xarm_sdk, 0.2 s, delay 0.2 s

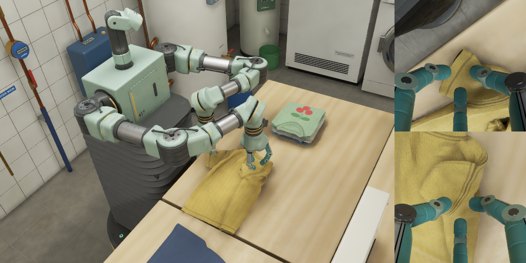R 547 38 879, 5 2 -100, 90 -44 3, 26, tips 0 -21 147, 18 11 147, -18 11 147. L 339 47 842, 0 0 -100, 10 100 0, 28, tips 0 22 147, 19 -11 147, -19 -11 147. Base. Camera 1004 -841 1900, -47 59 -65, 82 56 -9
right.set_servo_cartesian([546.6, 37.8, 879.4, 178.2, -2.4, 63.8])
right.set_gripper_position(155)
right.move_thumb(0.0, -21.1, 146.5)
right.move_index(18.3, 10.6, 146.5)
right.move_middle(-17.8, 10.5, 146.6)
left.set_servo_cartesian([339.3, 46.7, 842.1, 179.9, 0.1, 174.5])
left.set_gripper_position(166)
left.move_thumb(0.0, 22.1, 146.7)
left.move_index(19.0, -10.9, 146.6)
left.move_middle(-18.8, -10.7, 146.8)
base.move(0.0, 0.0, 0.0)

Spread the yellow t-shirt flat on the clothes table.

right.set_servo_cartesian([557.1, 72.9, 860.4, 177.9, -3.2, 60.0])
right.set_gripper_position(156)
right.move_thumb(0.0, -21.2, 146.5)
right.move_index(18.1, 10.1, 146.8)
right.move_middle(-17.8, 10.7, 146.5)
left.set_servo_cartesian([338.8, 46.4, 830.4, 180.0, 0.2, 175.4])
left.set_gripper_position(168)
left.move_thumb(0.0, 21.6, 147.0)
left.move_index(18.6, -10.5, 146.5)
left.move_middle(-18.4, -10.6, 146.4)
